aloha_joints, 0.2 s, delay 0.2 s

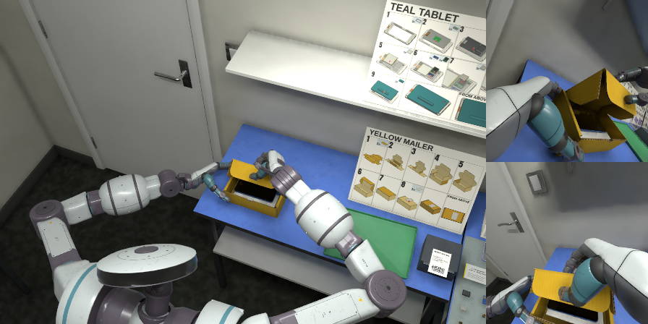R joints 118 54 -74 115 67 -53 84, 773 -67 969, 2 64 -76, 100 -6 -2, 34, tips 22 33 153, 30 84 154, 6 91 154. L joints 95 54 -73 107 85 -12 62, 771 31 839, -6 -94 -34, -100 6 -1, 119, tips 22 11 152, 29 -136 148, 6 -132 155. Torso joints 279. Base. Camera -277 -493 2487, 56 25 -79, 34 -94 -6
[1.650, 0.939, -1.277, 1.876, 1.485, -0.218, 1.077, 1.00, 0.022, 0.011, 0.152, 0.029, -0.136, 0.148, 0.006, -0.132, 0.155, 2.056, 0.945, -1.296, 2.013, 1.171, -0.925, 1.461, 0.29, 0.022, 0.033, 0.153, 0.030, 0.084, 0.154, 0.006, 0.091, 0.154, 0.279, 0.000, 0.000, 0.000]

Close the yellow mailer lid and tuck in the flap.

[1.648, 0.935, -1.282, 1.869, 1.484, -0.223, 1.080, 0.92, 0.022, -0.003, 0.154, 0.030, -0.120, 0.153, 0.005, -0.113, 0.157, 2.090, 0.926, -1.288, 1.973, 1.260, -0.972, 1.429, 0.28, 0.021, 0.032, 0.153, 0.030, 0.085, 0.154, 0.006, 0.088, 0.154, 0.283, 0.000, 0.000, 0.000]
